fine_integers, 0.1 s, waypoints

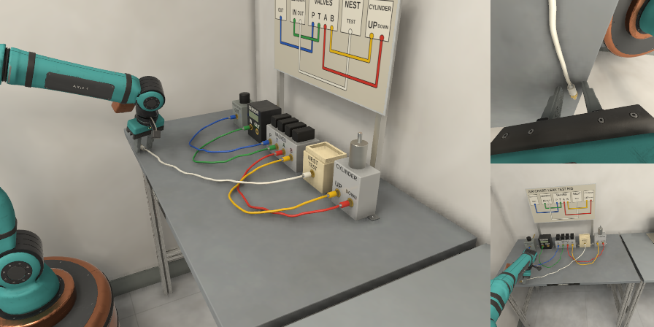R 505 96 17, -13 40 -91, -95 -31 0, 36. Camera 309 -1165 558, 37 81 -45, 90 -43 -4
50477,9616,1684,-23031,16634,5114,3559

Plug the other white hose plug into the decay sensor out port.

50497,9625,1499,-22978,16671,5071,0
